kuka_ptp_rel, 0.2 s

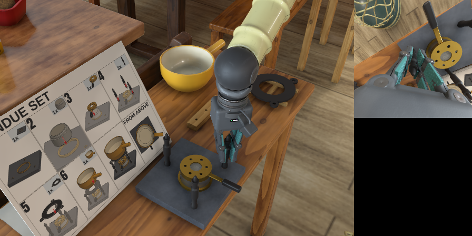R joints 125 5 73 110 120 68 139, 507 220 84, 0 1 -100, 71 70 0, 14. Torso joints 480. Camera 216 824 770, 44 -61 -66, -81 -58 0

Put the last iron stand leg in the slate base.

PTP_REL {A1 2.34, A2 -0.96, A3 -2.14, A4 -0.02, A5 2.04, A6 -2.03, A7 14.62}
GRIP(27.8)
